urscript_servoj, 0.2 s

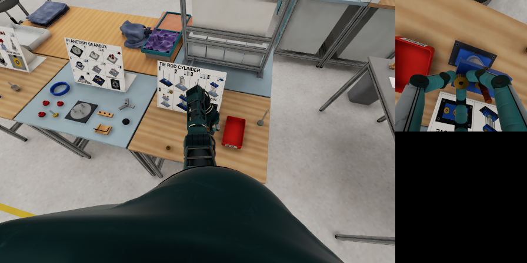R joints -15 38 51 -36 -106 -68, 546 57 958, -1 0 -100, 22 98 0, 20, tips 0 -18 151, 16 9 152, -15 9 151. Torso joints 842. Base. Camera 96 14 1720, 48 11 -87, 21 -98 0
servoj([-0.2534, 0.6628, 0.8879, -0.6323, -1.8565, -1.1857])
rq_move(221)
set_thumb([0.000, -0.018, 0.151])
set_index([0.016, 0.009, 0.152])
set_middle([-0.015, 0.009, 0.151])
set_torso([0.842])
set_base([0.000, 0.000, 0.0000])

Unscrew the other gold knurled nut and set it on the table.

servoj([-0.2714, 0.5217, 1.1537, -0.7001, -1.6566, -1.6274])
rq_move(246)
set_thumb([0.000, -0.002, 0.143])
set_index([-0.005, -0.003, 0.139])
set_middle([0.005, -0.003, 0.138])
set_base([0.000, 0.000, -0.0001])
